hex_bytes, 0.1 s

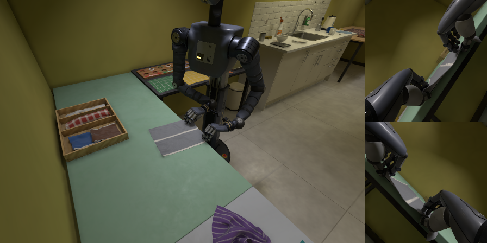R 57 722 915, -62 67 -41, -44 -73 -53, 10, tips 15 34 125, 21 59 126, 4 59 125, -13 60 122, -28 61 109. L 145 722 774, -62 67 -40, 73 69 3, 0, tips 16 -43 124, 21 -56 126, 4 -51 125, -12 -47 121, -28 -49 110. Base. Camera 732, 1 61 79, 100 -2 0

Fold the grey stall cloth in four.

7EA7F57F8800800800E65800800800800800800800800800800800800800800800800800800800800800FE6800800800800800800800800800800800800800800800800800800
